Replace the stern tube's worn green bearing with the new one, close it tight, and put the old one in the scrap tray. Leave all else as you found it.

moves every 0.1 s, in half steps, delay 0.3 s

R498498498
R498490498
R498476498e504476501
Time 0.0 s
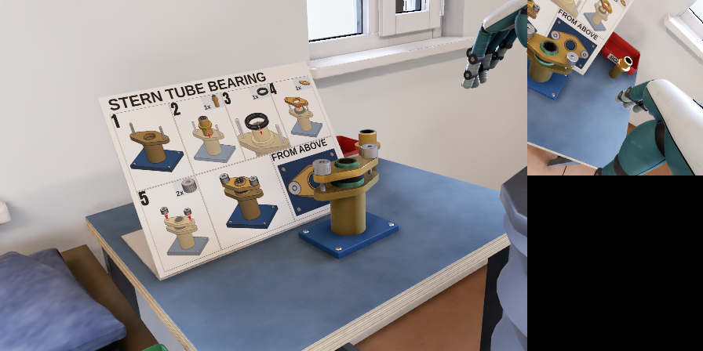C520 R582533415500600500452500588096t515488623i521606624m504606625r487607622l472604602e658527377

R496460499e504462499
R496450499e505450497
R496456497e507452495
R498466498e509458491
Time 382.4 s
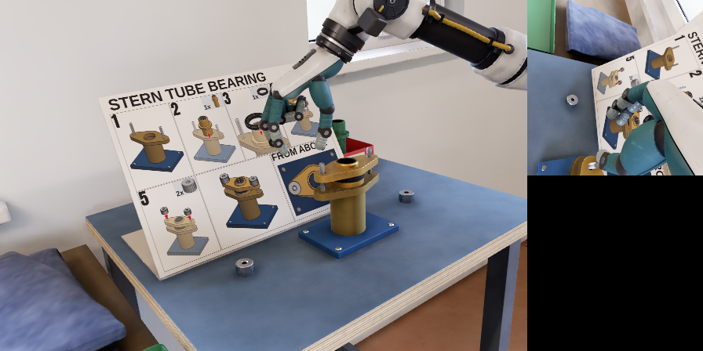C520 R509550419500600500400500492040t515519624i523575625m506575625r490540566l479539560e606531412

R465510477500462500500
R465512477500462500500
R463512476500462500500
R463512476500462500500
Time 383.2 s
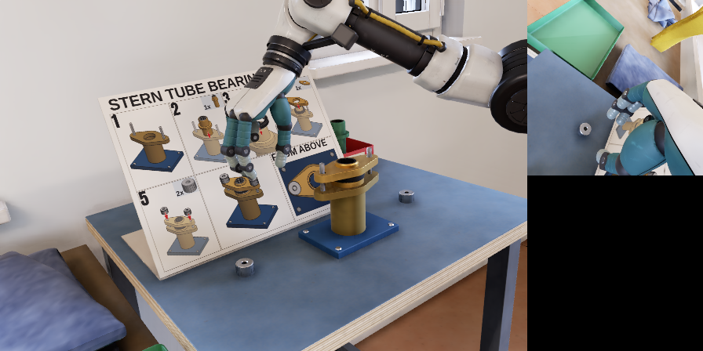C520 R496554411500600500418500443040t515519624i523575625m506575625r490540566l479539560e583532403

R482556485500472500500
R489560490500480500500
R495560493502488500500
R499558496502494502500
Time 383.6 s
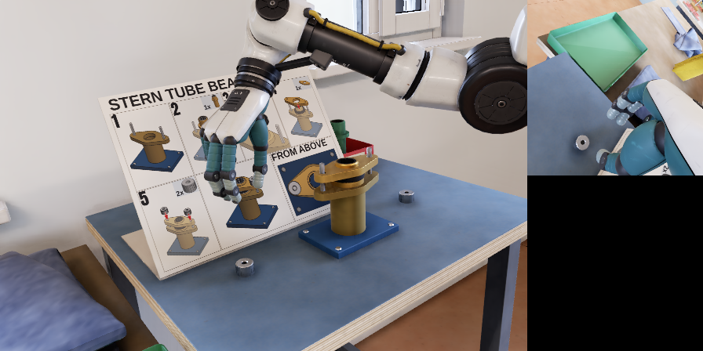C520 R488560407500600499436500423040t515519624i523575625m506575625r490540566l479539560e571529397

R500554498502498502500
R500554498
R499544496
R501534496
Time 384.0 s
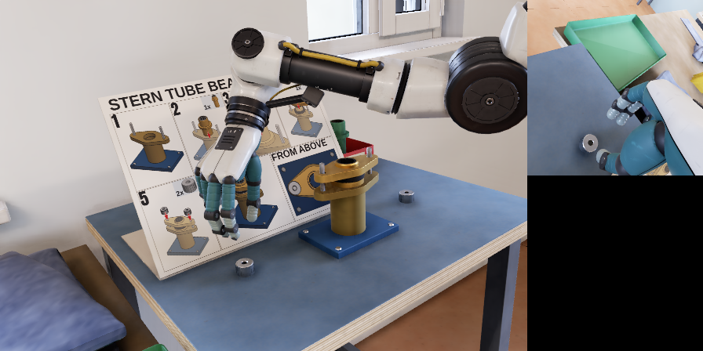C520 R486574405501600500447500415040t515519624i523575625m506575625r490540566l479539560e567529394

R502524498
R502518498500500500500
R502512498
R500512498
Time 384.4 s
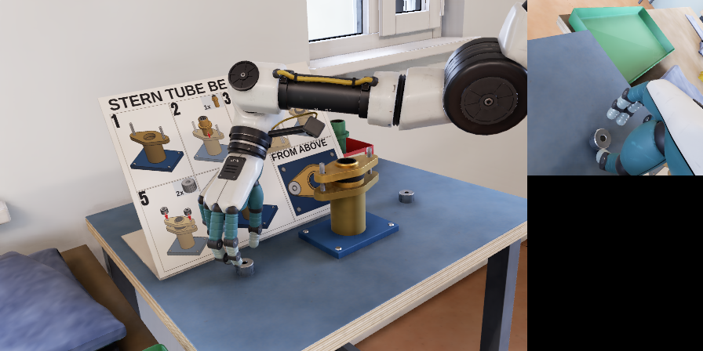C520 R485585405500600500448500415040t515519624i523575625m506575625r490540566l479539560e565528392

R500512498
R500510498
R500504498
hold
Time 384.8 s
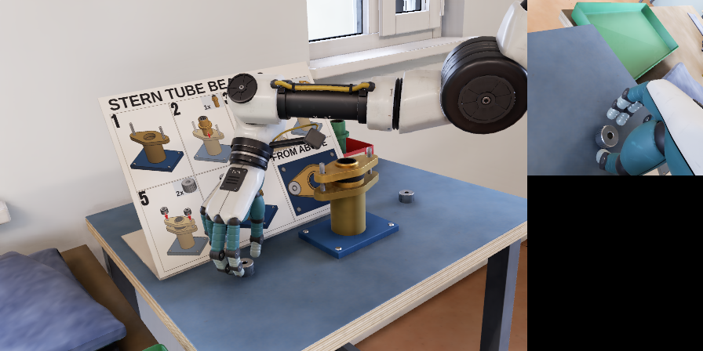C520 R485589405500600499448500415040t515519624i523575625m506575625r490540566l479539560e564528392

hold
hold
hold
hold
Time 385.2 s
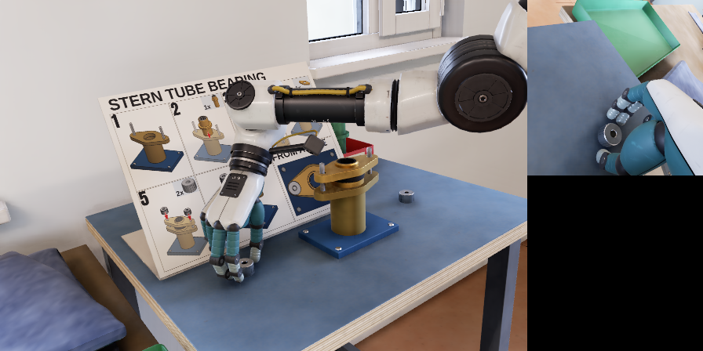C520 R485591405500600499448500415040t515519624i523575625m506575625r490540566l479539560e564527392

R505498497
hold
R502496498
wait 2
Rt500505500i500495500m500495500
hold
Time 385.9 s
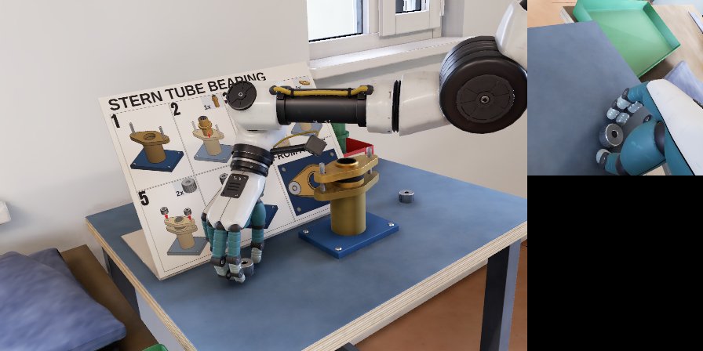C520 R485591405500600499448500415040t515519624i523575625m506575625r490540566l479539560e564528392

Rt500505500i500495500m500495500
Rt500504500i500495500m500495500
Rt500503500i500495500m500495500
Rt500503500i500494500m500495500
Rt499504500i500494500m500495500
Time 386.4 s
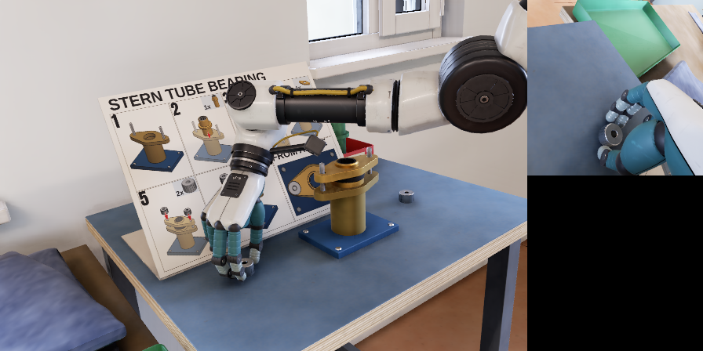C520 R485591405500600499448500415030t515524624i523570626m506570625r490540566l479539560e564528392

Rt499499500i500494500m500501500
Rt500504499i500498499m500498499l500500499
Rt501512497i499496498m500495498r500500497l500500497
Rt502514497i499496498l501500497
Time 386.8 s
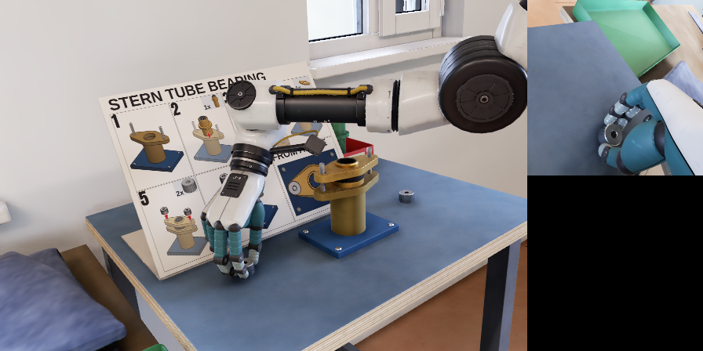C520 R485591405500600499448500415022t515527625i524563626m506564626r490540566l479539560e564528392

Rt501510498i499496499r500500497
Rt501511497i499495498r500500497l501501497
Rm499495498r500500497
Rt501512497i499494498r500500497l500500498
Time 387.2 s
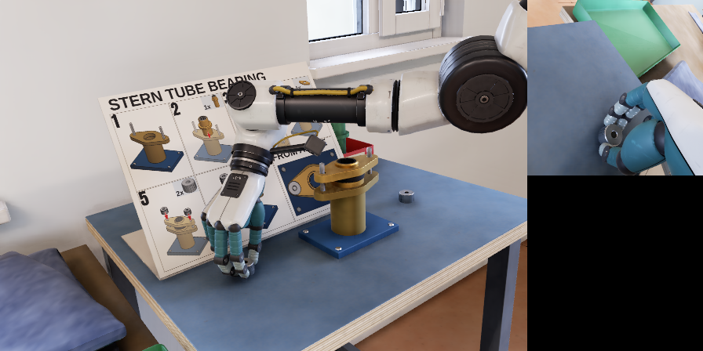C520 R485591405500600499448500415020t515528624i524563625m507564625r490540564l479539558e564528392

Rm500494498r500500497l500500498
R502488498l500500498
R502478498t501513497r500501498l500501498
R502470498r500501498l500501498
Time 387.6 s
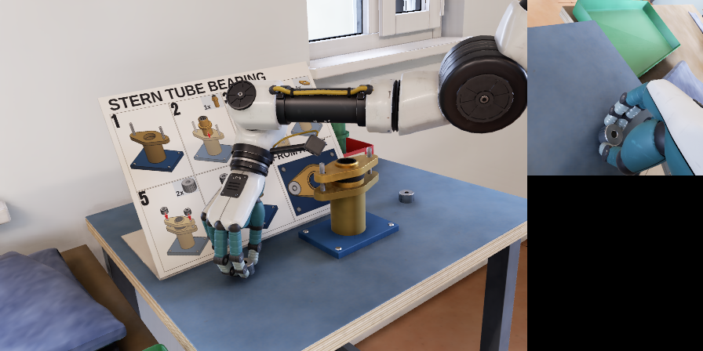C520 R485591405500600500448500415020t515528624i524563625m506564625r490540560l479540555e564528392

R505466497t501513496i499493498
R505456497m499493497r499501499l500501499
R504444499t502514496
R502436498t502515496i499492498m500492497r499501499
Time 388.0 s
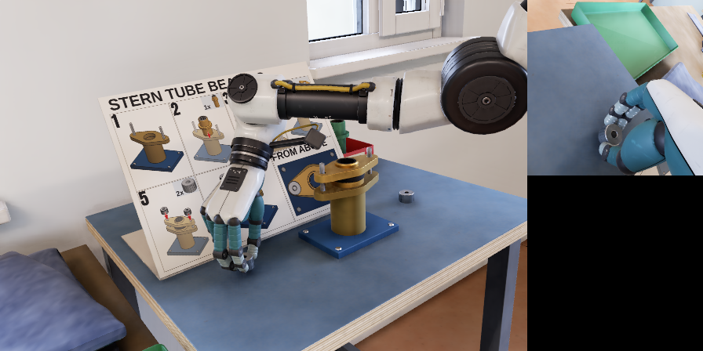C520 R485588405500600500448500415020t515528624i524563625m506564625r491541558l479541552e565528392

R500434498r500502499
R504432499500498500500
R508430503500496500500
R515432508500492500500
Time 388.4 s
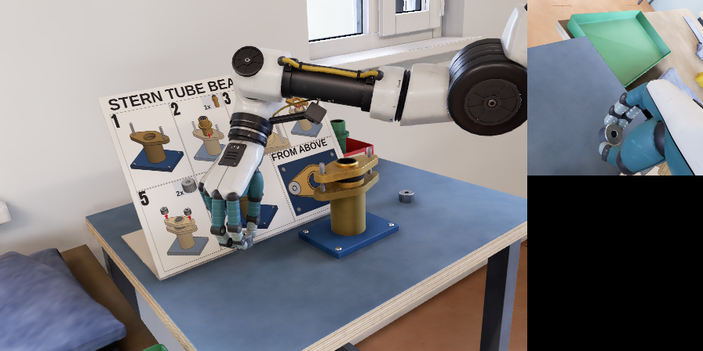C520 R486578405500600500448500415020t516529624i524563625m506564625r490542556l478542551e567529394

R521432511500490500500
R528434514500488500500
R534440515500488500500
R545454521500488498500
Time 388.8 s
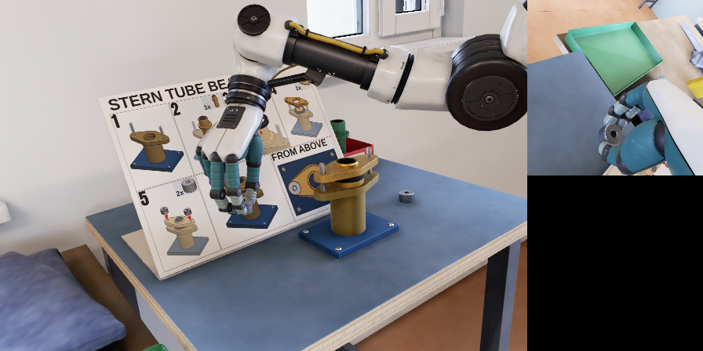C520 R487564406500600500450500413020t516528624i524563625m507564625r490543556l478542551e568528397

R555472526498486498500
R562482532498486500500
R566486532500488500500
R566488532500488500500
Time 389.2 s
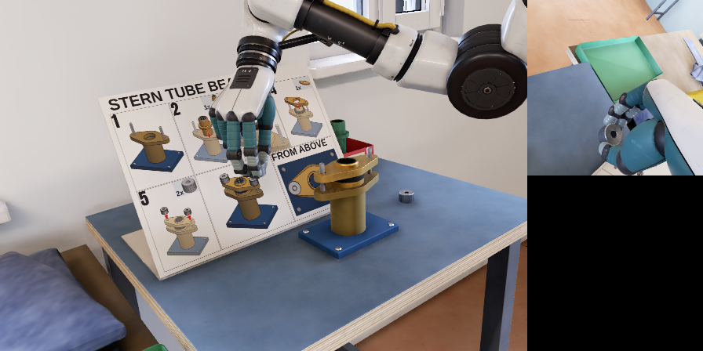C520 R493554409499600500457500410020t516528624i524563625m507564625r490543556l478542551e572526404

R564490532500488500500
R556492529498486498500
R549498524498486498500
R528506512500490500500
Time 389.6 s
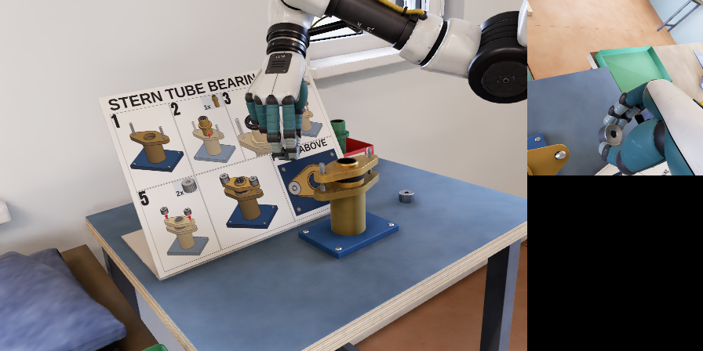C520 R507550417500600500467500406020t516528624i524563625m507564625r490543556l478542551e584523416

R512512504500494500500
R503512496500494500500
R501512496500494500500
R503510496
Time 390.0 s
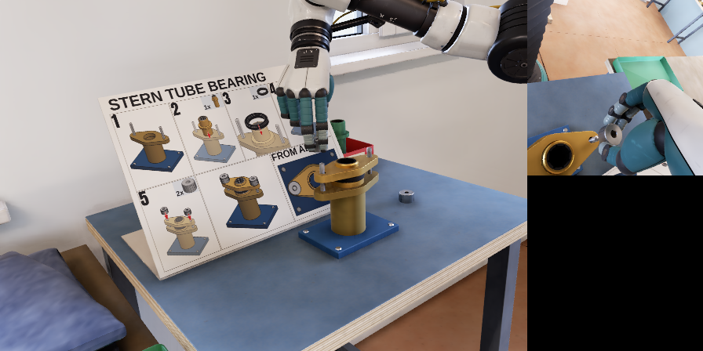C520 R517551423500600500475500403020t516528624i524563625m507564625r490543556l478542551e593519423

R502508498500496500500
R502504500
hold
hold
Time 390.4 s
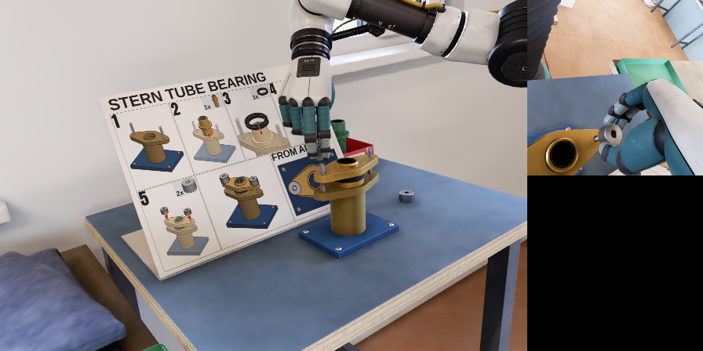C520 R517554422500600499479499402020t516528624i524563625m507564625r490543556l478542551e592521422

hold
R501498496
hold
R503500496
R503500496
R503500496
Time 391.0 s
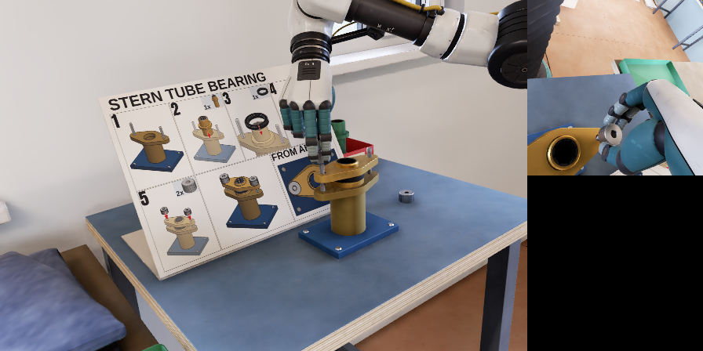C520 R518555423500600499480499402020t516528624i524563625m507564625r490543556l478542551e592521421

R501500496
R501500496
R501502496
hold
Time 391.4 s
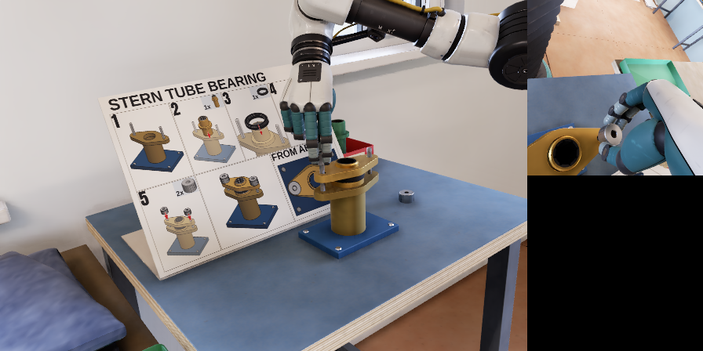C520 R518555423500600499480499402020t516528624i524563625m507564625r490543556l478542551e592521421

R502500498
R502500498
R500502498t500516495
hold
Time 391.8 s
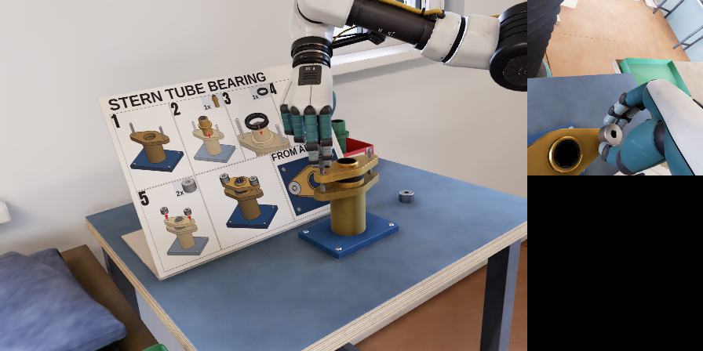C520 R518556422500600499480499402020t516528624i524563625m507564625r490543556l478542551e592522421

hold
hold
R502498498
R502500498
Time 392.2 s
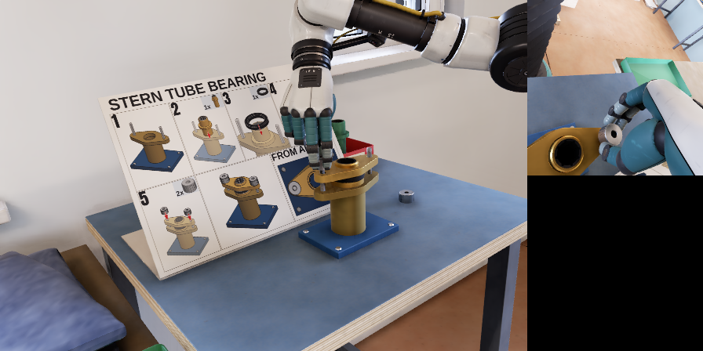C520 R518557422500600499480499402020t516529624i524563625m507564625r490543556l478542551e592522420

R500502498
R500502498
R500500498
R500500498502502500500
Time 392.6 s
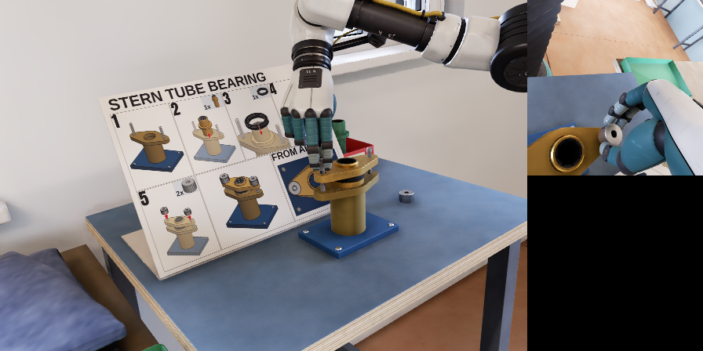C520 R518558422500600499480499402019t515529624i524563625m507564625r490543556l478542551e592522420

R500500498500516500500
R498500498500530500500t502515496
R500500498500538500500
R500500498500540500500
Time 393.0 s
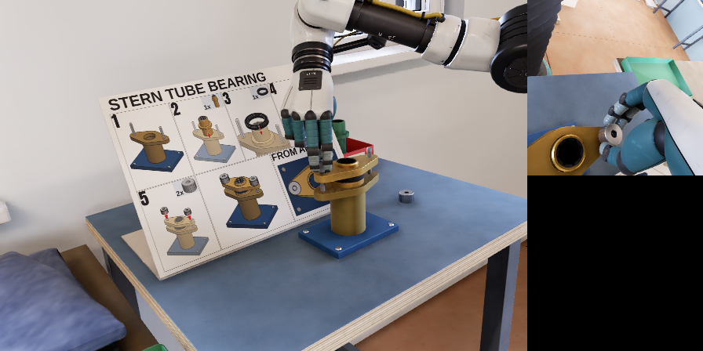C520 R518558422500600500480500402019t515529624i524563625m507564625r490543556l478542551e592522420

R500500498500540500500
R500500498500540500500
R500500500500540500500
R498500500500542500500
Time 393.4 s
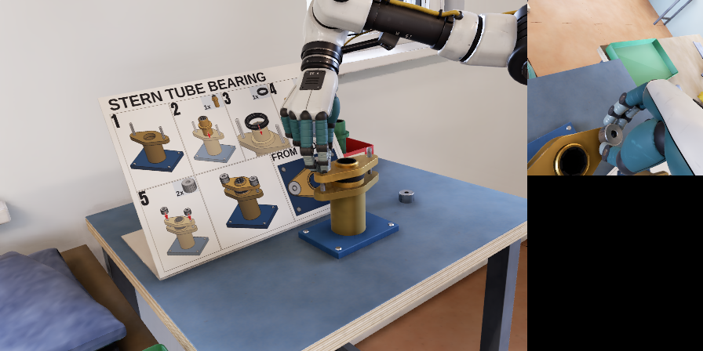C520 R518558422500600500457500410020t515528624i524562625m507564625r490543556l478542551e600521423

R498500498500540500500
R500500498500540500500
R500500500500540500500
R500500500502540500500
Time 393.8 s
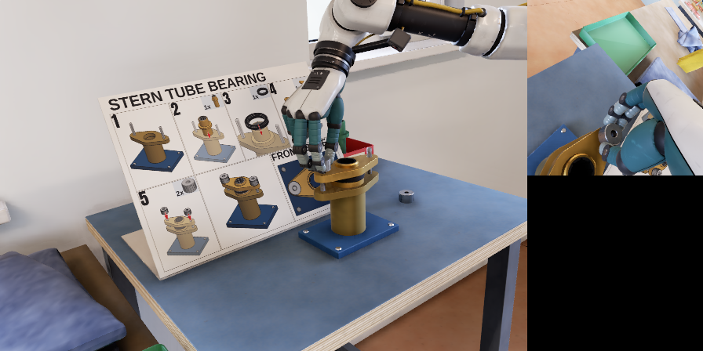C520 R518558422500600499436500423019t516529624i524563625m507564625r490543556l478542551e609519426

R500500500502540500500
R500500500500540500500
R500502500500540500500
R500502498500540498500
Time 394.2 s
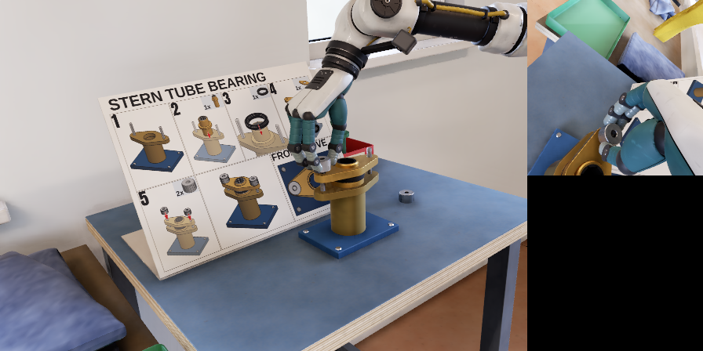C520 R518558422500600499417499444019t516529624i524563625m507564625r490543556l478542551e616517426

R500500498500542498500
R500502498500540500500
R500500498502540500500
R500500498502540498500
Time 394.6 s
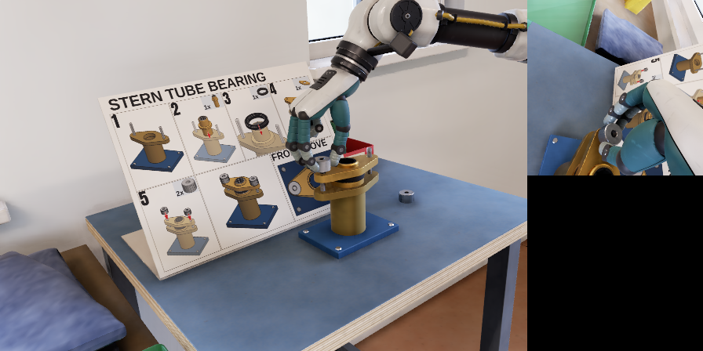C520 R518558422499600499405499470019t516529624i524563625m507564625r490543556l478542551e619520424

R500500498500540498500
R500500498500540500500
R500500500500540500500
R500500500500540498500
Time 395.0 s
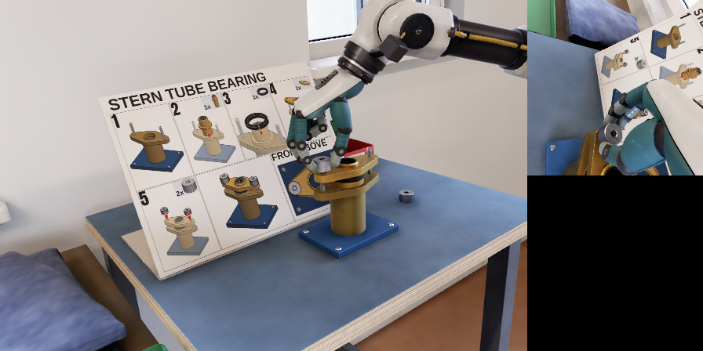C520 R518558422499600500400499502019t516529624i524563625m507564625r490543556l478542551e620527416

R500500498500540498500
R500500498502540498500
R500500498502540498500
R500500498500540498500
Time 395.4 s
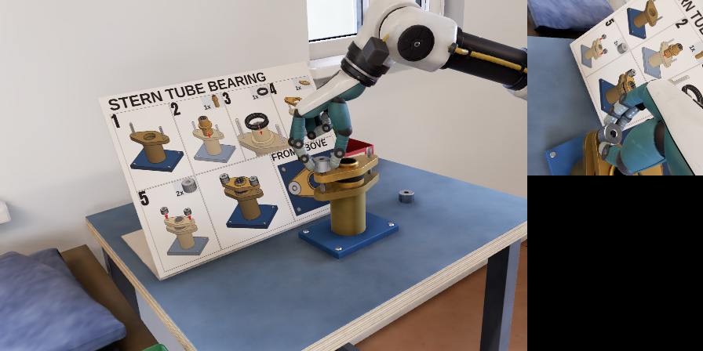C520 R518558422499600499404499527019t516529624i524563625m507564625r490543556l478542551e617535405

R500500498500538500500
R500500498500538500500
R500500498500540498500
R500500498500540498500
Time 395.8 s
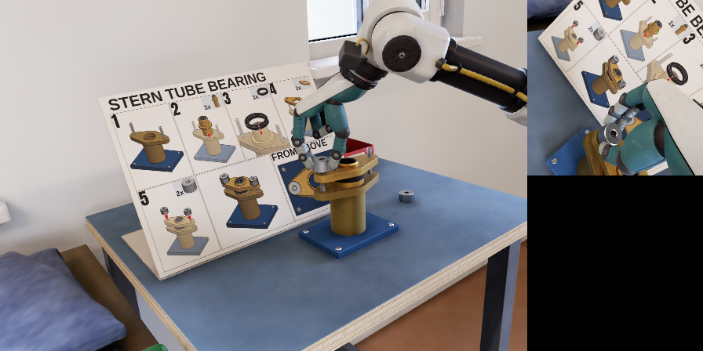C520 R518558422500600500417500556019t516529624i524563625m507564625r490543556l478542551e610541392

R500500498500540498500
R500500498500540498500
R500500498502538500500
R500500498502538500500
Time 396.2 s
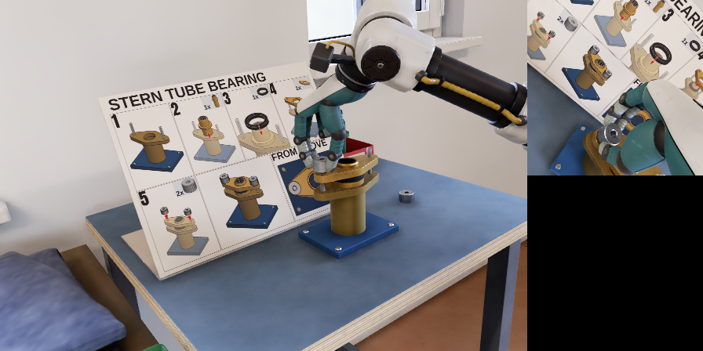C520 R518558422499600499434500575019t516529624i524563625m507564625r490543556l478542551e603544382

R502500498500540500500
R502500500500540498500
R500500500500538498500t502515496i498491497
R500500500500538498500
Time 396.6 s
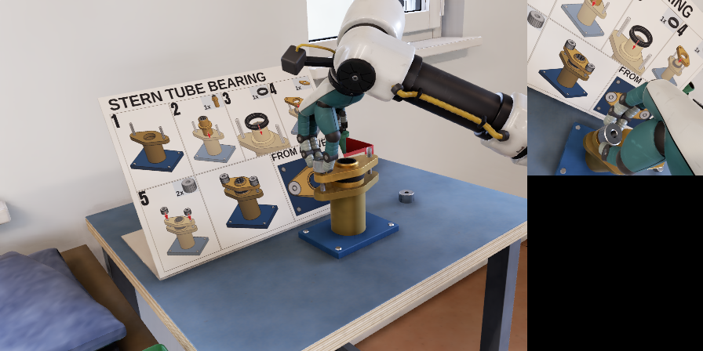C520 R518559422499600500457499590020t516529624i524563625m507564625r490543556l478542551e596545374

R500500500500540500500
R500500498500540500500
R500500498500540500500
R500500498500536500500
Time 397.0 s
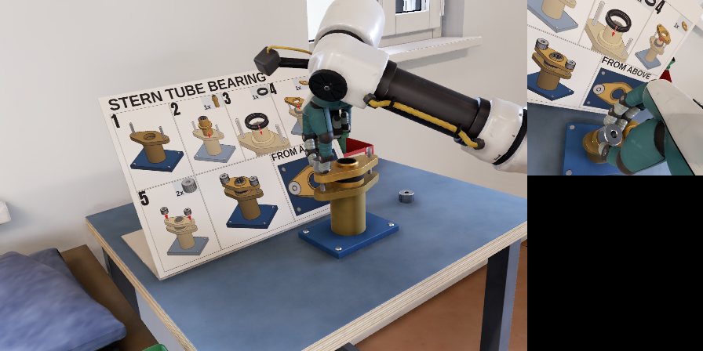C520 R518559422500600500484500599019t516528624i524562625m507563625r490543556l478542551e589544371

R500498498500524500500
hold
hold
R500500498t501512497i499494498m500495498
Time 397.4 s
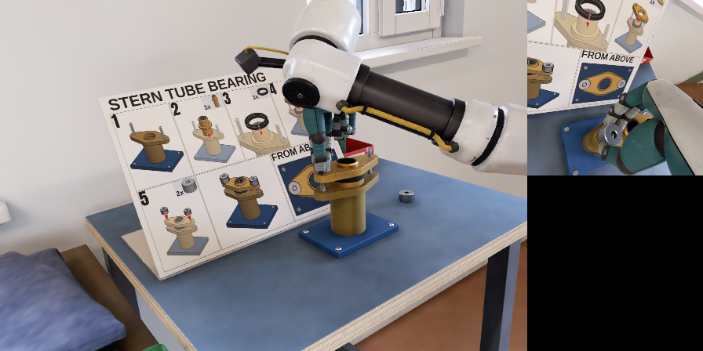C520 R518559423499600500516500599019t516528624i524562625m507563625r490543556l478542551e582542370

Rt500504499i500498499m500498499
Rt500499500i500501500m500501500
Rt500497500i500503500m500503500
Rt500495500i500505500m500505500
Rt500491500i500512500m500511500r500498504l500498504
Rt499494500i500509500m500508500r500499503l500499503
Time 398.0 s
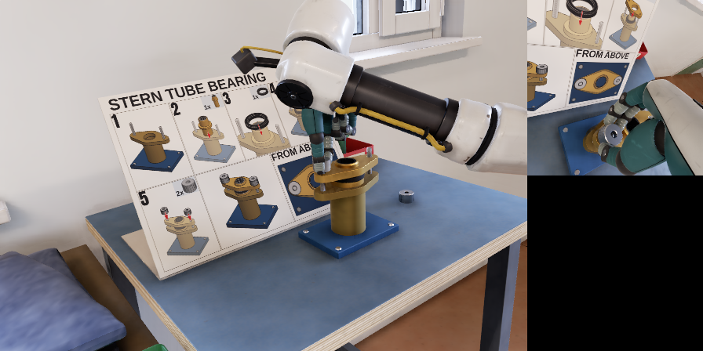C520 R518559423499600500520500598022t516527624i524563625m507564625r490543556l478542551e581542370

Rt499497500r500498506l501498505
Rt499500500r500499504l500500503
R500496498r500500504l500500503
Rr500500502l500500502
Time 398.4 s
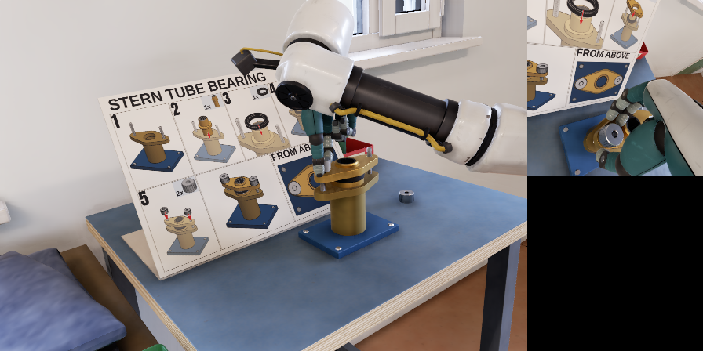C520 R518559423500600500520500598037t516520624i524572625m507572625r490542558l478540553e581542370

Rr500500502
Rr500500502l501500501
R500496498500498500500r500500502l501500501
R500496498500484500500r500499501
R502498498500468500500l500499501
R502498498500460500500
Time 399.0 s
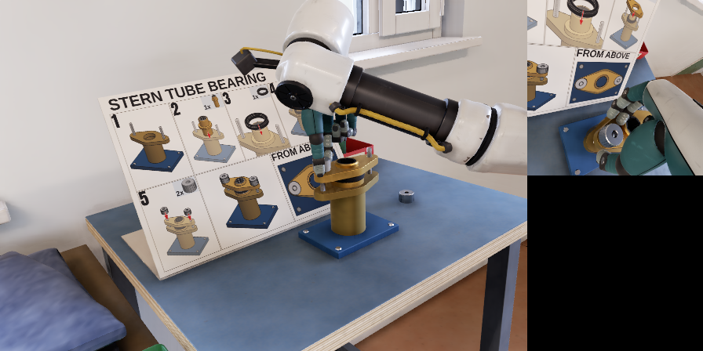C520 R517559423500600500520500598041t515519624i524575625m507574625r490541565l478540558e581542370

R502498498500460500500
R500496498500460500500
R500496498500460500500
R500496498500460500500
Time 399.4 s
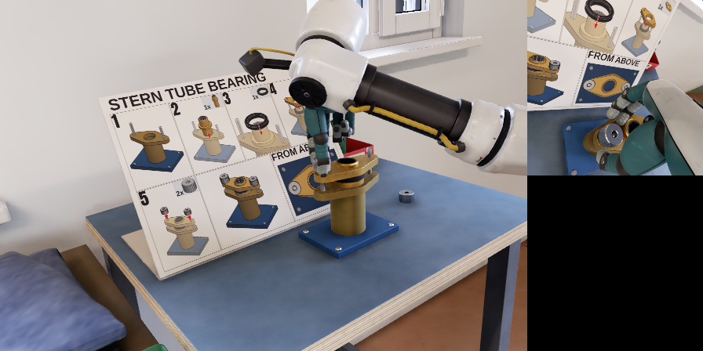C520 R518559423500600500505500600041t515519624i524575625m507574625r490540566l479539559e586543370

R500496498500460500500
R501498496500460500500
R500496498500460502500
R502496498500460502500
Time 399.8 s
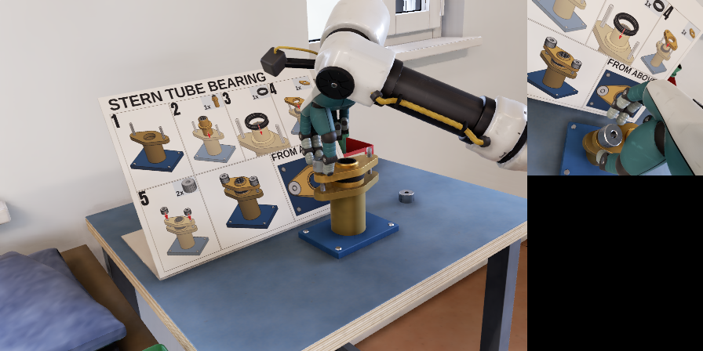C520 R518559423500600500476500597041t515519624i524575625m507574625r490540566l479539560e592544373

R502496498500460500500
R500498498500460500500
R498498498500460500500
R498496498500460502500
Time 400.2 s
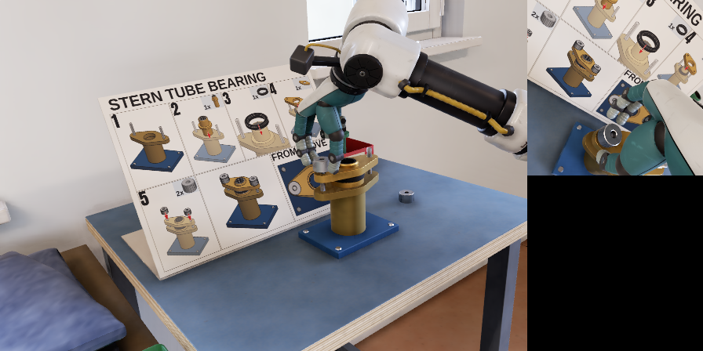C520 R518559423500600500446500584041t515519624i524575625m507574625r490540566l479539560e600544379

R500496498500460502500
R501496496500460500500
R501498496500460500500
R499498496500460500500
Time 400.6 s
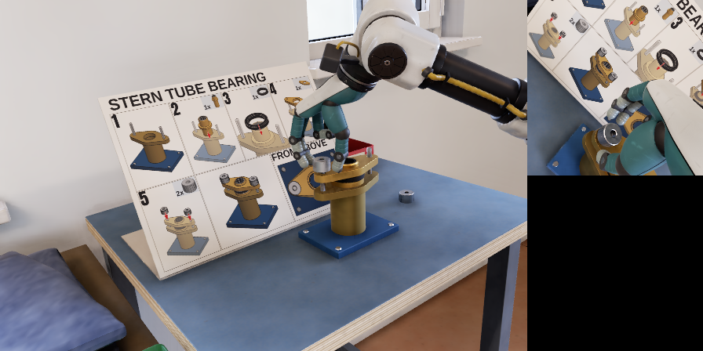C520 R518559423500600500424500565041t515519624i524575625m507574625r490540566l479539560e607543388

R498498498500460500500
R498496498500460502500
R500498498498460502500
R500498498498460500500
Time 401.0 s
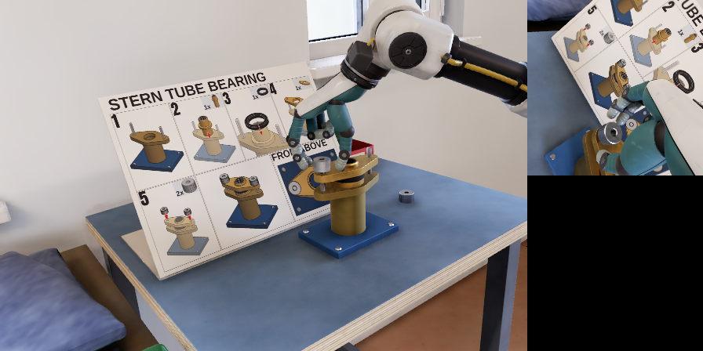C520 R518559422500600500408500540041t515519624i524575625m507574625r490540566l479539560e614538400

R498498498500460500500
R498496498500460500500
R498496498500460500500
R498496498500460500500
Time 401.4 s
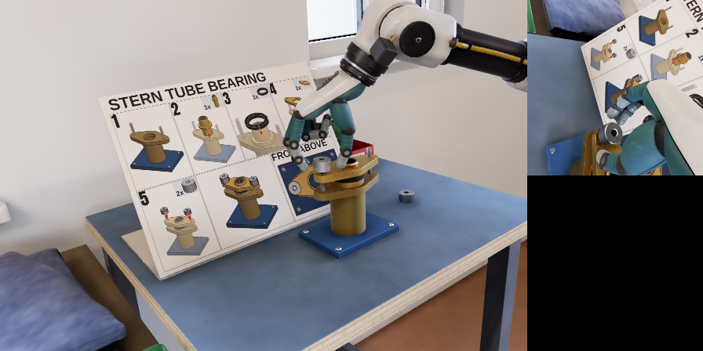C520 R518559422500600500401500515041t515519624i524575625m507574625r490540566l479539560e619530412

R498496498500460500500
R498496498498460500500
R498496498498460500500
R498496498500460500500
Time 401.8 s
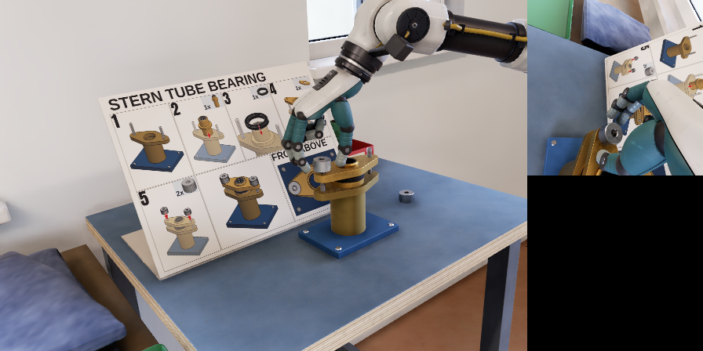C520 R518559422500600500402500482041t515519624i524575625m507574625r490540566l479539560e620522421

R500498498500460502500
R500498498500460500500
R500496498500460500500
R498496498500460500500
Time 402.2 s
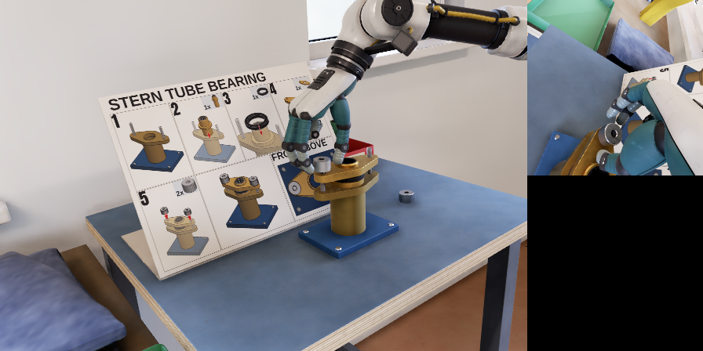C520 R518558422500600500411500454041t515519624i524575625m507574625r490540566l479539560e617518426

R498498498500460500500
R498498498500460500500
R500496498500460500500
R500496498500460498500
